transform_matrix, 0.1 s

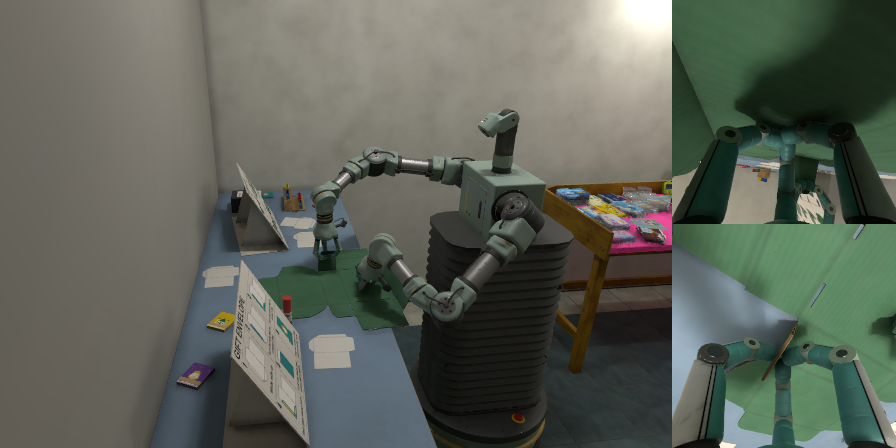R 601 -115 49, -4 4 -100, -5 100 4, 6, tips 0 -18 135, 7 3 132, -7 3 132. L 486 10 8, 14 -52 -84, 56 74 -36, 0, tips 0 5 131, 1 -6 131, -9 -1 132. Base. Camera 789 1516 896, -12 -91 -40, -99 13 0
right matrix: -0.998 -0.048 -0.043 0.601 -0.050 0.998 0.041 -0.115 0.041 0.044 -0.998 0.049; gripper: 0.006; thumb: 0.000 -0.018 0.135; index: 0.007 0.003 0.132; middle: -0.007 0.003 0.132
left matrix: -0.814 0.563 0.142 0.486 0.423 0.742 -0.520 0.010 -0.398 -0.363 -0.842 0.008; gripper: 0.000; thumb: 0.000 0.005 0.131; index: 0.001 -0.006 0.131; middle: -0.009 -0.001 0.132
base: 0.000 0.000 0.000

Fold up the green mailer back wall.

right matrix: -0.995 -0.049 -0.082 0.599 -0.044 0.997 -0.067 -0.115 0.085 -0.063 -0.994 0.050; gripper: 0.000; thumb: 0.000 -0.006 0.127; index: -0.004 -0.002 0.123; middle: 0.004 -0.003 0.124
left matrix: -0.822 0.557 0.120 0.484 0.421 0.735 -0.531 0.009 -0.384 -0.386 -0.839 -0.005; gripper: 0.008; thumb: 0.000 -0.007 0.122; index: -0.013 0.007 0.116; middle: 0.012 0.007 0.115
